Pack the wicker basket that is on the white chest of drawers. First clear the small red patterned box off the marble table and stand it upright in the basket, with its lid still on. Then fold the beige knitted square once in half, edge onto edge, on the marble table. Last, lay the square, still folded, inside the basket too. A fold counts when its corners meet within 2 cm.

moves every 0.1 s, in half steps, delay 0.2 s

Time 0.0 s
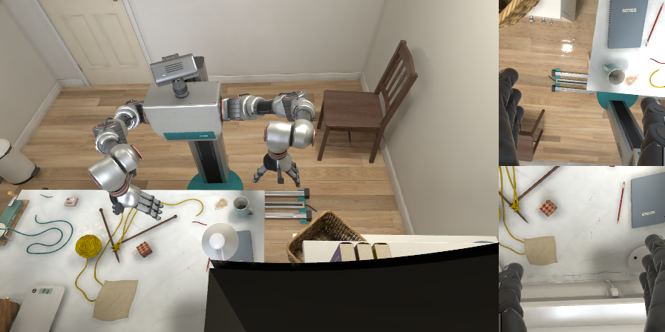C554 R391720364500600500600500498126t500425645i523574647m500574647r477574647e356698433 L512716390500600500400500502126t500576645i523426647m500426647r477426647e535696460

hold
R497504501500504500500t500506500i500494500m500494500r500494500
R493512503501510498500t500511500i500489500m500489500r500489500
R485528505501522494500t500511500i500489500m500489500r500489500e431498493
R473546509504538490500t500509499i500490499m500490499r500490499e400502495
R466560514505548489500t500507499i500489499m500489499r500489499e388516495
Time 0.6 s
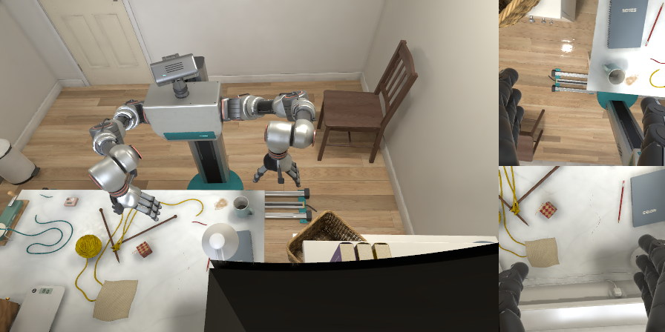C554 R390723364502600500599498490112t500434646i523563647m500563647r477563647e349698432 L512717390500600500400500502126t500576645i523426647m500426647r477426647e535696460

R463566515504554486500t500506500i500489500m500489500r500489500e389524498
R463568515504556486500t500506500i500495500m500495500r500495500e392526504
R462570516505558484500t500507500i500495500m500495500r500495500e399526508
R463570517505558484500t500509500
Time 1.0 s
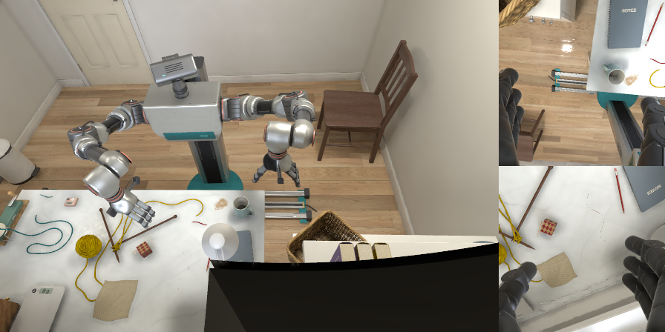C554 R382737367510599500588491452093t500441645i523552647m500552647r477552647e325703432 L512716390500600500400500502126t500576645i523426647m500426647r477426647e535696460

R462570516506556487500t500502500i500496500m500496500r500496500
R463568515506554487500t500514500i500490500m500490500r500490500e420540516
R465566516504554486500t500502499i500499500m500499500r500499500e422538520
R465568516504556486500t500508500i500497500m500497500r500497500e426534525
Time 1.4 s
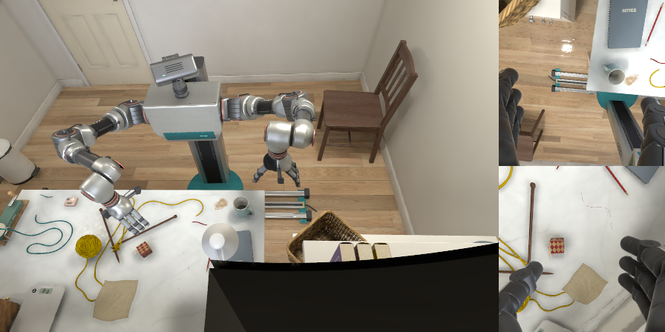C554 R374752371520598497559486420080t500448646i523546646m500546646r477546646e306709435 L512716390500600500400500502126t500576645i523426647m500426647r477426647e535696460

R463568517504558486500t500498499i500504500m500504500r500504500e430530530
R463570517506556487500t500498500e436530531
R465570516506556487500e441530532
R465568516504556486500e445530532
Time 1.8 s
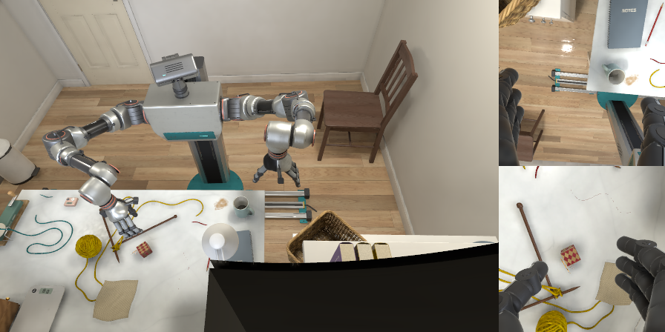C554 R366769374527596489513485402078t500451645i523547647m500547647r477547647e291716441 L512716390500600500400500502126t500576645i523426647m500426647r477426647e535696460

R466566517504554486500e450530532
R465568519504554486500e451534533
R463570517503556488500e457530532
R465570516505558489500e460534532
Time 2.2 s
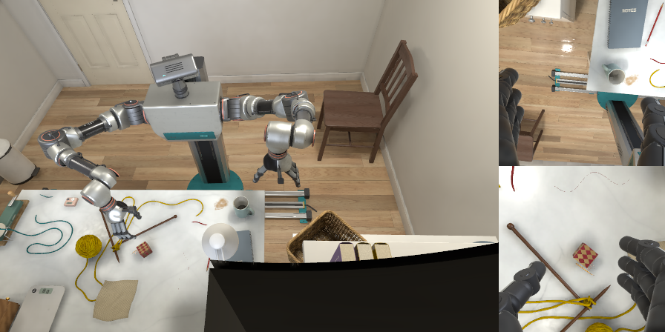C554 R359782377530593481476488404080t500451645i523548646m500548646r477548646e280723448 L512716390500600500400500502126t500576645i523426647m500426647r477426647e535696460

R465568516506556487500e462538531
R466566517504554486500e469536528
R469562516503550488500
R476550513502540492500
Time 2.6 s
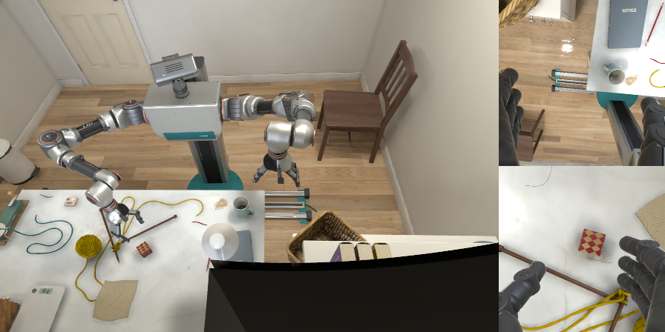C554 R351796381529591472437496422080t500450645i523548646m500548646r477548646e272730454 L512716390500600500400500502126t500576645i523426647m500426647r477426647e535696460

R486532508501526494500
R492516502499514497500
hold
hold
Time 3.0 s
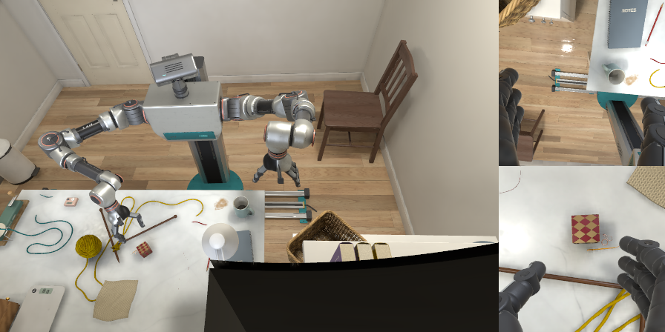C554 R348804382526591467422500438080t500450645i523548646m500548646r477548646e269736457 L512716390500600500400500502126t500576645i523426647m500426647r477426647e535696460

R501502498
R506518490
R514534478
R520550468
R523560462
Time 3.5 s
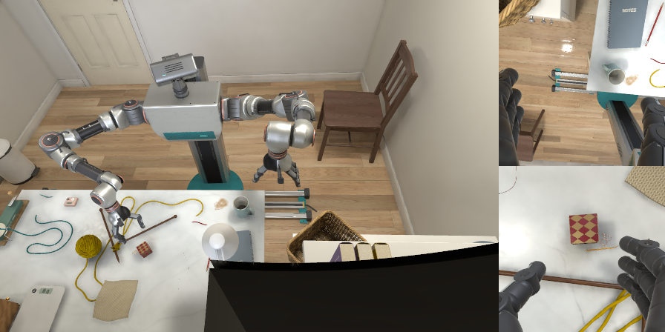C554 R349807381526590467422500438080t500450645i523548646m500548646r477548646e270737455 L512716390500600500400500502126t500576645i523426647m500426647r477426647e535696460

R523560467501500498500e531524465
R518554474e525520471
R511548481e521522478
R507544488
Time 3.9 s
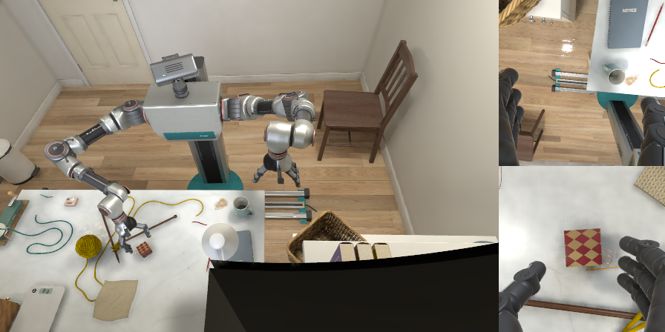C554 R353819373527591468422501438080t500450645i523548646m500548646r477548646e277743447 L512717390500600500400500502126t500576645i523426647m500426647r477426647e535696460

R505536491
R506528494
R504516498
hold
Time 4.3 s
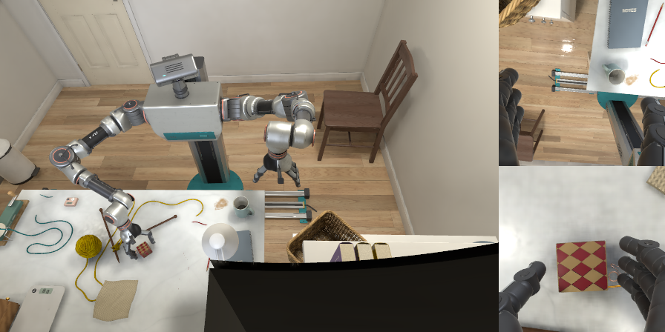C554 R355828371527591467422501437080t500450645i523548646m500548646r477548646e280747445 L512716390500600500400500502126t500576645i523426647m500426647r477426647e535696460

hold
hold
Rt500504500i500497500m500497500r500497500
Rt500509500i500491500m500491500r500491500
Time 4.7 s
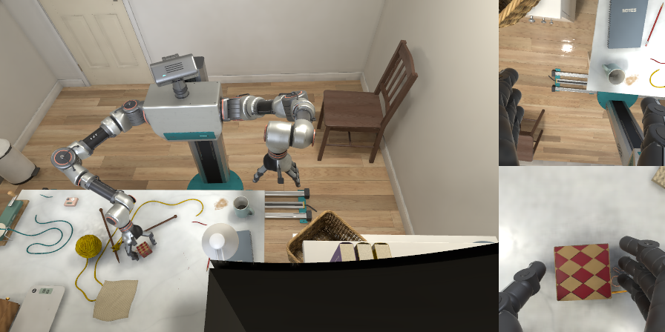C554 R355829371527591467422501438080t500451645i523548646m500548646r477548646e280748444 L512716390500600500400500502126t500576645i523426647m500426647r477426647e535696460

Rt500512500i500488500m500488500r500488500
Ri500488500m500488500r500488500
Rt500509500i500488500m500488500r500488500
Rt500511500i500488500m500488500r500488500
Rt500512500i500489500m500490500r500490500
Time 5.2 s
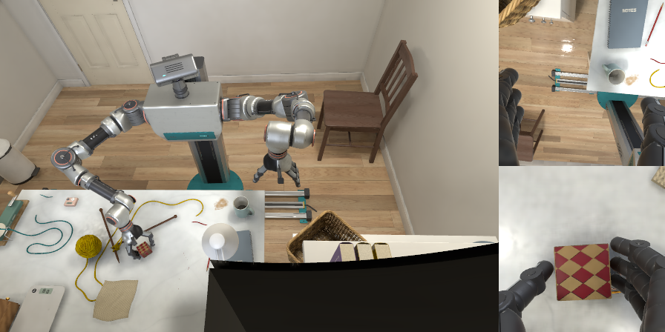C554 R355829371527591467422501438057t500461645i523535647m500535647r477535647e280748444 L512716390500600500400500502126t500576645i523426647m500426647r477426647e535696460

Rt500507500i500495500m500495500r500495500
Rt500504499i500499500m500499500r500499500
Rt500510497i500496499m500496499r500496499
Rt500516495i500493498m500493498r500493498
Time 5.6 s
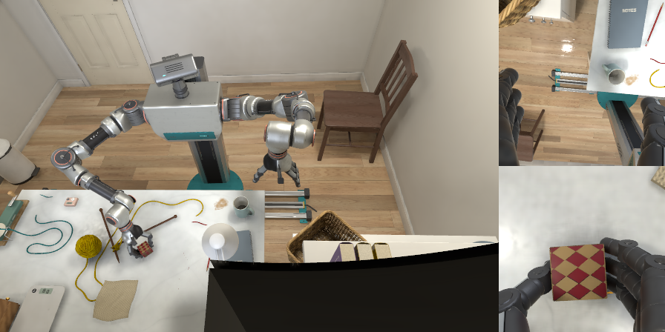C554 R355829371527591467422501438044t500466646i523528647m500528647r477528647e280747444 L512716390500600500400500502126t500576645i523426647m500426647r477426647e535696460

Ri500492498m500492498r500492498
Rt500517496i500490498m500490498r500490498
Rt500516496
hold
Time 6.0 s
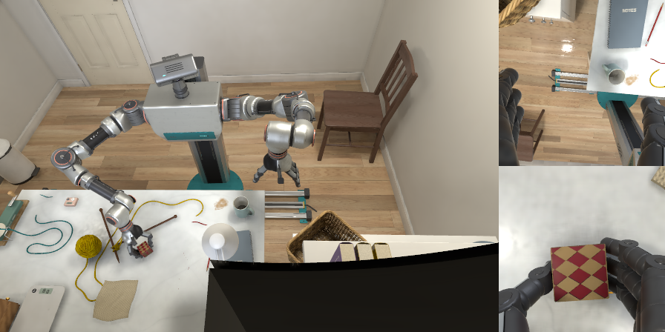C554 R355829371527591467422501438043t500468645i523528647m500528647r477528647e280748444 L512716390500600500400500502126t500576645i523426647m500426647r477426647e535696460

hold
R500488500
R498474499
R498454499
R499436502e493464507
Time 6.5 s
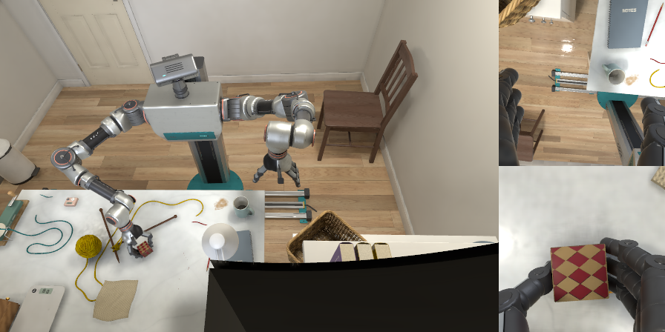C554 R355828371527591467422501438042t500468645i523528647m500528647r477528647e280746445 L512716390500600500400500502126t500576645i523426647m500426647r477426647e535696460

R496424510502504501500e488456512
R490420520502508501500e484456518
R485412533500512500500
R480408544500516500500
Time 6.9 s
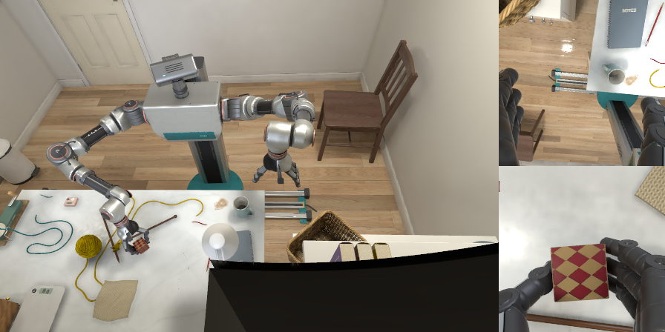C554 R355813372526591467421500439042t500468645i523528647m500528647r477528647e277738448 L512716390500600500400500502126t500576645i523426647m500426647r477426647e535696460

R478404547502518501500
R477406549502518501500e476456539
R479404550502520501500e478456540
R479402550502520501500e479456541
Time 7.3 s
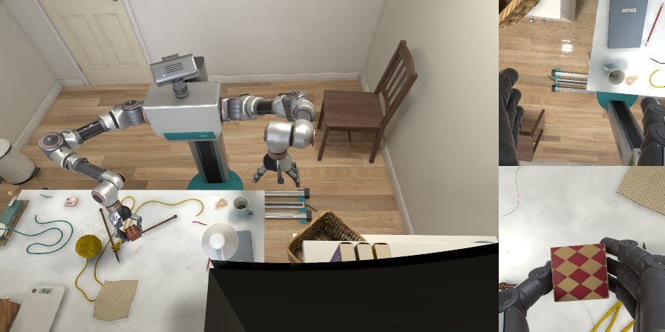C554 R350793381522591463414500449042t500468645i523528647m500528647r477528647e270729457 L512716390500600500400500502126t500576645i523426647m500426647r477426647e535696460

R477402549502518501500
R477404549502518501500
R477404549502520501500
R478404547502518501500
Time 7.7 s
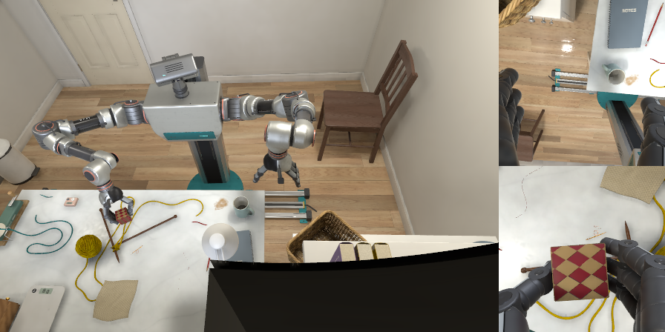C554 R345772392516591461407500462042t500468645i523528647m500528647r477528647e265721466 L512716390500600500400500502126t500576645i523426647m500426647r477426647e535696460

R480406549502518501500e492462535
R481412547502518501500e496462533
R484432534502514501500e499470525
R489454522503508499500
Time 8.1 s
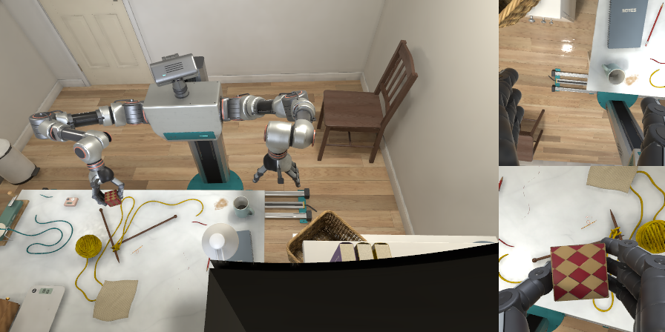C554 R340752403510590459403500475042t500468645i523528647m500528647r477528647e263714474 L512716390500600500400500502126t500576645i523426647m500426647r477426647e535696460

R495476509503504499500
hold
hold
hold
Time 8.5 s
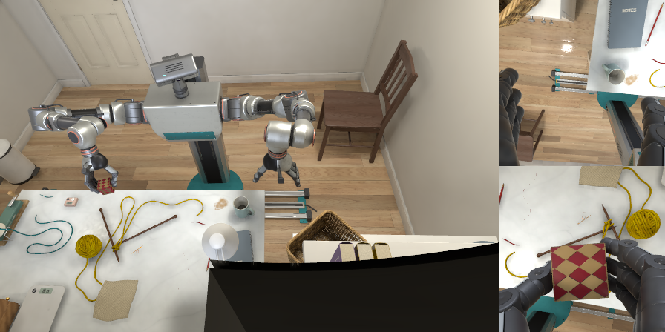C554 R338743407508591459402500481042t500468645i523528647m500528647r477528647e263712476 L512716390500600500400500502126t500576645i523426647m500426647r477426647e535696460

hold
B500504505
B500510513
B501518522
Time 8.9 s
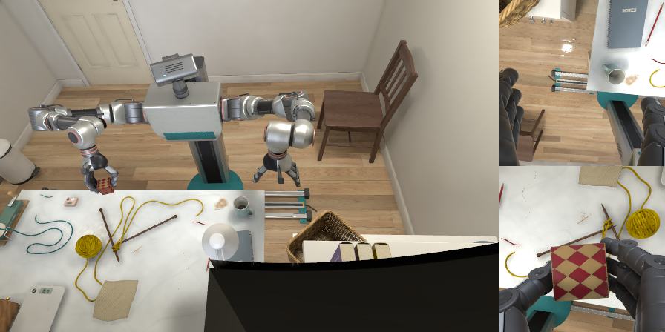C554 R339743407508591459402500480042t500468645i523528647m500528647r477528647e264711475 L513716390500600500400500501126t500576645i523426647m500426647r477426647e536696461

R509498501499500502500 B501525531
B502533539
B504539547
B505546554
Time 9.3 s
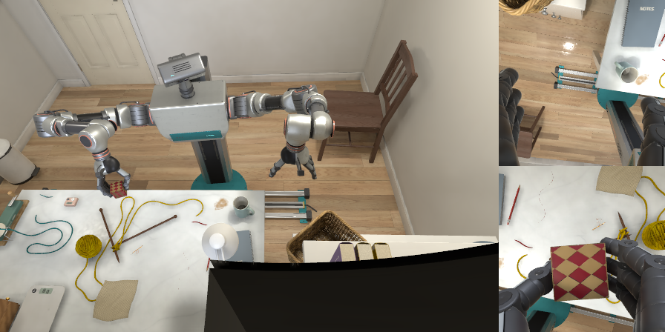C554 R360743400512591460404500472042t500468645i523528647m500528647r477528647e280711462 L535716400500600500400500492126t500576645i523426647m500426647r477426647e552696472

B508551561
R503498502 B512556567
B515560571
B519563574
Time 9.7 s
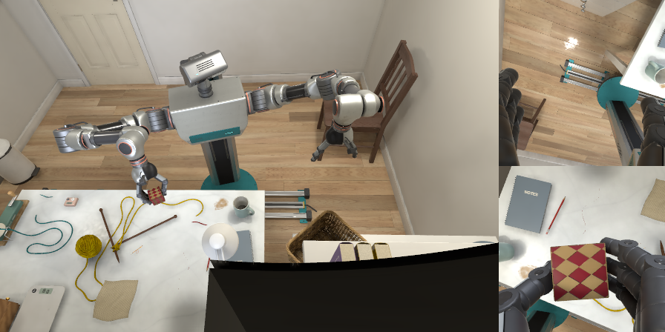C554 R407743391519591463411500455042t500468645i523528647m500528647r477528647e317711437 L579716422500600500403500474126t500576645i523426647m500426647r477426647e582696496

B524564577
B528564579
B532563579
B536560578
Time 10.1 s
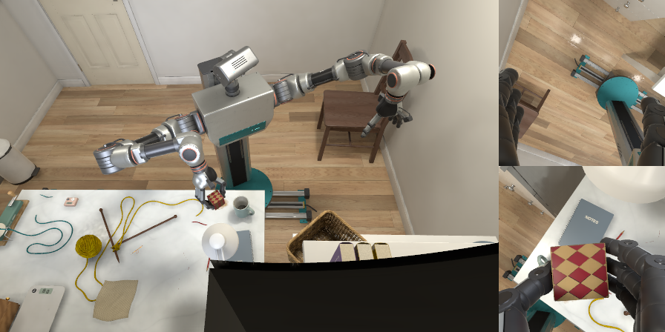C554 R469743386527591468424500435042t500468645i523528647m500528647r477528647e371711410 L630716456500600500412500453126t500576645i523426647m500426647r477426647e616696529

B538556577
B539551574
B539545570
B538540565
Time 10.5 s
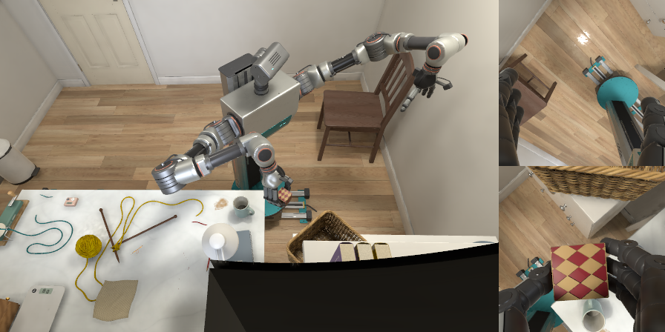C554 R533743388533591475441500419042t500468645i523528647m500528647r477528647e431711388 L672717493500600500425499433126t500576645i523426647m500426647r477426647e641696561

B536534560
B533528553
B529522546
B524517537
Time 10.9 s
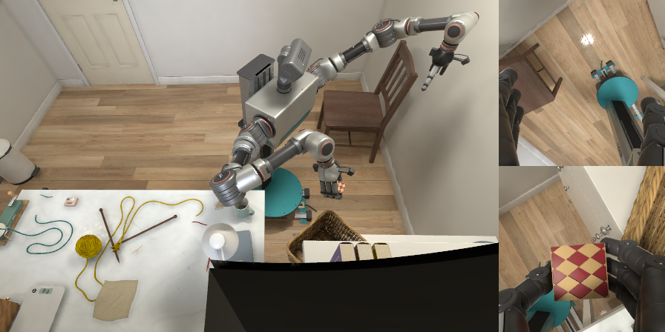C554 R580743396537591482457499410042t500468645i523528647m500528647r477528647e479711377 L698717525500600500439499421126t500576645i523426647m500426647r477426647e655696585

B518513529
B513508520
B508504511
hold
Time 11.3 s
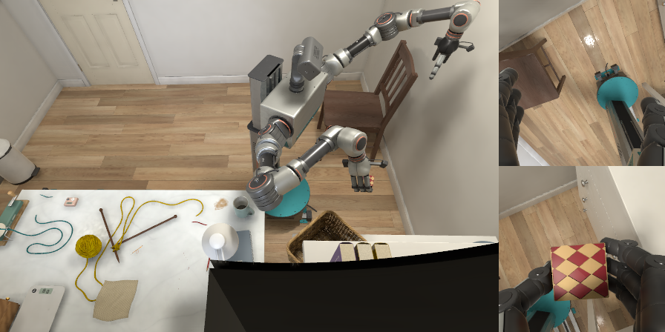C554 R603743401539591485465499406042t500468645i523528647m500528647r477528647e504711373 L708717541500600499447499415126t500576645i523426647m500426647r477426647e659696597

hold
hold
hold
hold
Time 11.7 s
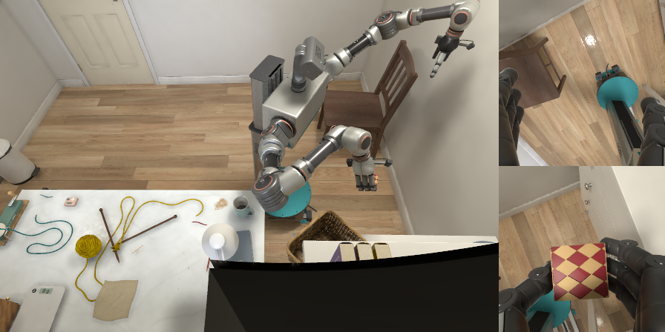C554 R602743401539591485466500406042t500468645i523528647m500528647r477528647e505712373 L707716541500600500447500415126t500576645i523426647m500426647r477426647e659696597

hold
hold
hold
R488498493500502500500
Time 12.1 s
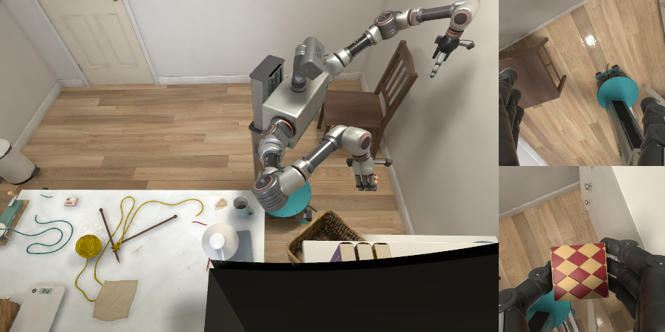C554 R603743401539591485466500406042t500468645i523528647m500528647r477528647e505712373 L708717541500600500447500415126t500576645i523426647m500426647r477426647e659696597

R475494483500504500500
R454488467500510500500
R432484454500514500500
R419484445500516500500
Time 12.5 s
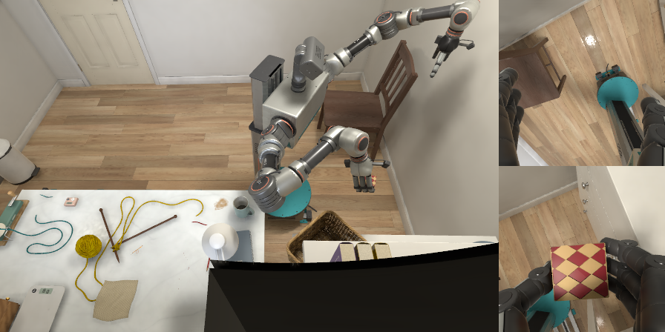C554 R598742397539591484462500408042t500468645i523528647m500528647r477528647e500714373 L708717541500600500447500415126t500576645i523426647m500426647r477426647e659696597

R413482442500516500500
R413480439500518500500
R414482438499518502500
R422484436499518502500
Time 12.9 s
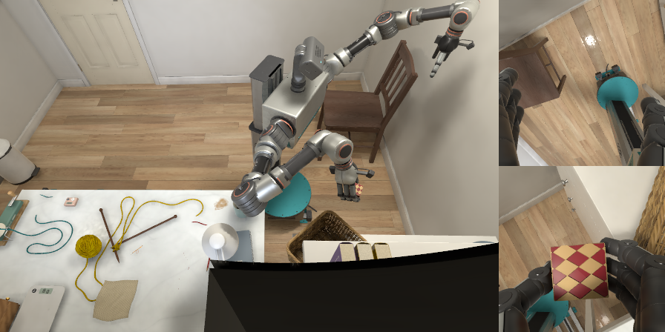C554 R577737383537590479449501414042t500468645i523528647m500528647r477528647e484724374 L708716541500600500447500415126t500576645i523426647m500426647r477426647e659696597

R434486431499518502500
R460490419499516502500
R488496408499516502500
R512502400499516502500
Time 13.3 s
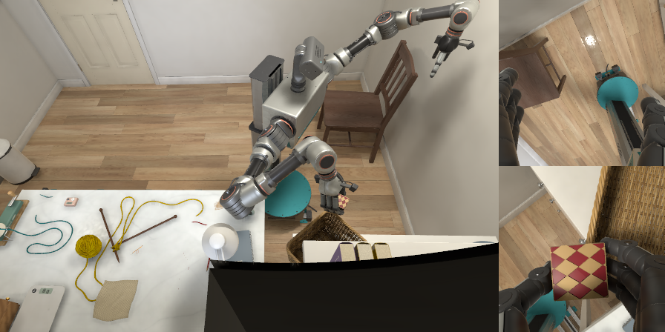C554 R565735369535590475441501420042t500468645i523528647m500528647r477528647e475732376 L707716541500600500447500415126t500576645i523426647m500426647r477426647e659696597

R524504395499516502500e523482493
R527506395499516502500t500515497i500490497m500490497r500490497
R527504395497516501500
R528504393496516500500
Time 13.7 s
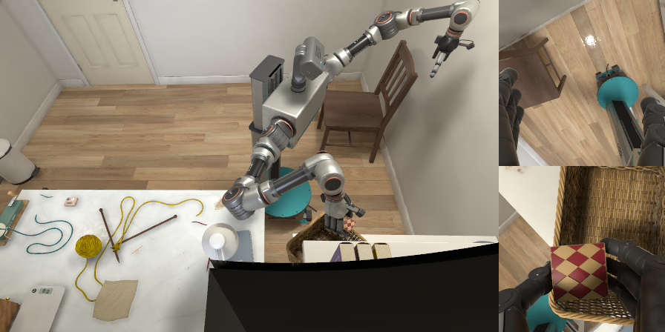C554 R569736347531591472432501427042t500468645i523528647m500528647r477528647e480729375 L708717541500600500447500415126t500576645i523426647m500426647r477426647e659696597

R528504393497516498500
R527504399498516499500
R523504409497514501500
R517502433496510500500
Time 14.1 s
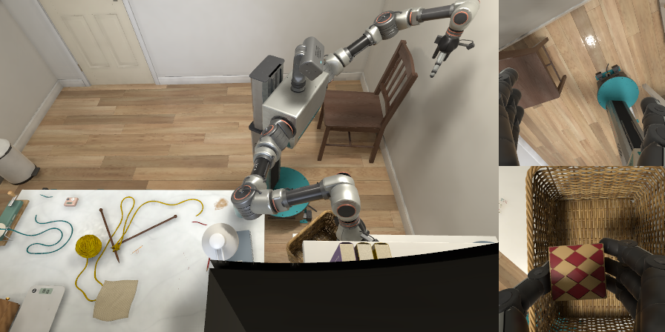C554 R575737324527591469424501435042t500467645i523527646m500527646r477527646e489725372 L708716541500600500447500415126t500576645i523426647m500426647r477426647e659696597

R512502461496506500500
R506500483
R501500494498502499500
hold
